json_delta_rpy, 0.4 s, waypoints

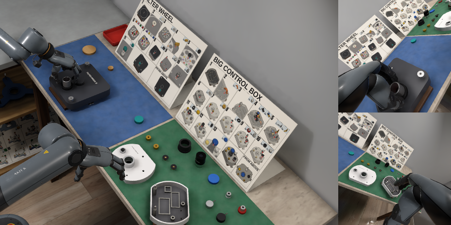R 464 -317 1095, 0 0 -100, 100 0 0, 96, tips 17 -13 122, 29 106 123, 6 107 125, -18 107 121. L 482 262 948, 0 0 -100, -100 6 0, 43, tips 17 -17 124, 26 -76 125, 6 -76 124, -13 -40 66. Base. Camera 291 -1117 2180, 30 64 -71, 93 -35 8

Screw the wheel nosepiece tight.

{"right": {"position": {"x": 0.5, "y": -0.2, "z": 0.6}}, "left": {"position": {"x": -0.6, "y": -0.4, "z": 0.0}, "rotation": {"roll": 0.3, "pitch": 0.0, "yaw": 22.7}, "grip": 0.45, "thumb": {"thumb_x": 0.1, "thumb_y": -0.1, "thumb_z": 0.0}, "index": {"index_x": 0.3, "index_y": 0.0, "index_z": 0.0}, "middle": {"middle_x": 0.0, "middle_y": -0.1, "middle_z": 0.0}, "ring": {"ring_x": -0.2, "ring_y": -0.1, "ring_z": -0.3}}}
